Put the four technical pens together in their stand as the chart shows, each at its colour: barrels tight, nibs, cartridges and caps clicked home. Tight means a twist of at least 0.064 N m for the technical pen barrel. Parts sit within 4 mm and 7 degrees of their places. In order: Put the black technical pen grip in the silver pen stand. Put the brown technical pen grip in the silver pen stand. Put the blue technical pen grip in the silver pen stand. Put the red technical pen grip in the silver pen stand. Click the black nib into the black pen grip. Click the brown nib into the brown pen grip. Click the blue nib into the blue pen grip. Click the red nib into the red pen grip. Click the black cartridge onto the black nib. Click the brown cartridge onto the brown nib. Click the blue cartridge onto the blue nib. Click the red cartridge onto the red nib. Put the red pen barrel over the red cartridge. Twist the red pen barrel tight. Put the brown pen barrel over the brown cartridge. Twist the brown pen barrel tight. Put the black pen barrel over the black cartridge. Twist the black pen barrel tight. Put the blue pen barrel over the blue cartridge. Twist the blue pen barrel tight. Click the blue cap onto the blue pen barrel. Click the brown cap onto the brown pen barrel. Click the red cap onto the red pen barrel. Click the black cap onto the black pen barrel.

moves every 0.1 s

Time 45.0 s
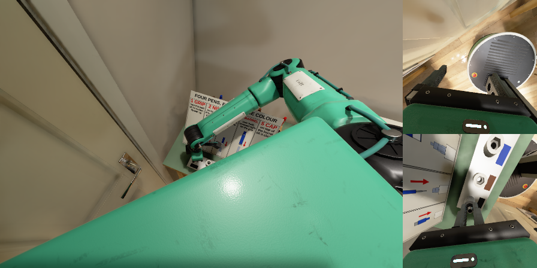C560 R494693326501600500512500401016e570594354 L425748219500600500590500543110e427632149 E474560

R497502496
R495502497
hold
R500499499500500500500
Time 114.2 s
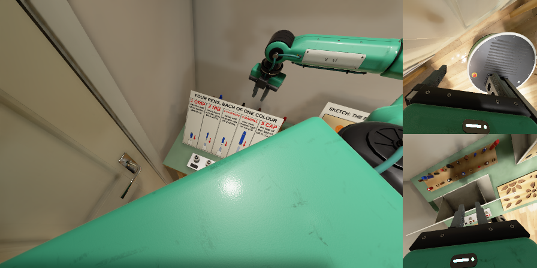C560 R558630367501600499579499439027e636558320 L425748220500600500590500543110e426632149 E474560

R517514547500484500500
R518522544501486500500
R517530540501488500500
R514539533501491500500
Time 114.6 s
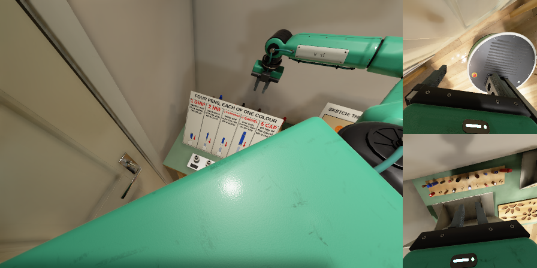C560 R566642388500600499591500458027e632560326 L425749219500600500590500543110e427632149 E474560

R510546525501494499500
R506551518501497499500e483512518
R505553513
R504553509
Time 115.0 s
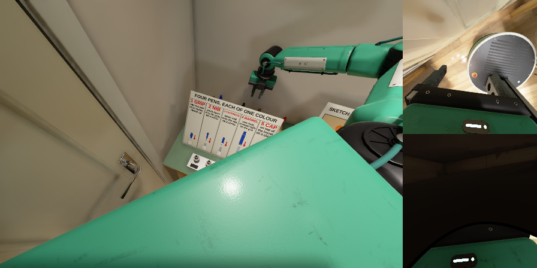C560 R569660395501600499593499462027e625564333 L425748219500600500590500543110e426632149 E474560

R504553505
R503545502
R501535499
R500524498
